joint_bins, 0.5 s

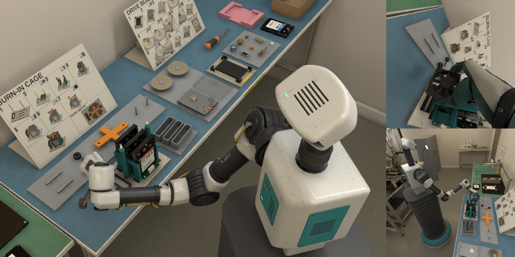R joints 23 9 80 -40 -90 31, 467 -432 968, -35 -38 -86, 66 -75 5, 74, tips 15 3 125, 23 92 125, 6 93 125, -10 41 57, -22 41 52. Torso joints 454. Base. Camera 383 480 2154, -17 -65 -74, -97 25 1

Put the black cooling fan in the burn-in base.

130 116 88 65 123 118 157 128 128 128 128 128 128 128 128 128 128 128 128 128 129 127 128 128 128 128
